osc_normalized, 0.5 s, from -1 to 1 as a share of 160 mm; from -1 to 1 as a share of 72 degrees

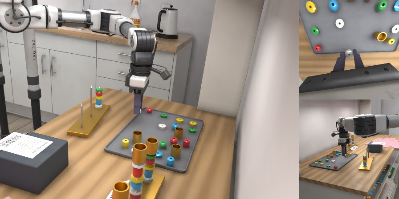R 709 117 70, 0 1 -100, 39 -92 -1, 25. Base. Camera 1141 -587 436, -45 81 -37, 85 52 9

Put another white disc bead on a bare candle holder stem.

[-0.381, -0.491, 0.313, 0.000, 0.000, 0.000, 0.62, 0.000, 0.000, 0.000]
